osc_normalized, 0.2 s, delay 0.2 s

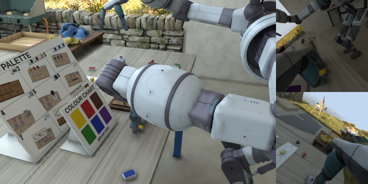R 827 -76 223, 0 0 -100, 100 0 0, 119, tips 21 -14 152, 30 130 154, 6 130 155. L 526 445 28, 0 0 -100, 11 99 0, 42, tips 21 -27 153, 30 -89 155, 6 -89 154. Base. Camera 315 1128 540, 26 -84 -48, -96 -30 -1

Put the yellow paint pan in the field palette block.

[0.000, 0.000, 0.000, 0.000, 0.000, 0.000, -1.00, 0.000, 0.000, 0.000, 0.000, 0.000, 0.000, 0.000, 0.000, 0.000, 0.000, 0.000, -0.001, -0.002, 0.005, 0.013, 0.29, 0.000, 0.000, 0.000, 0.000, 0.000, 0.000, 0.000, 0.000, 0.000, 0.000, 0.000, 0.000]
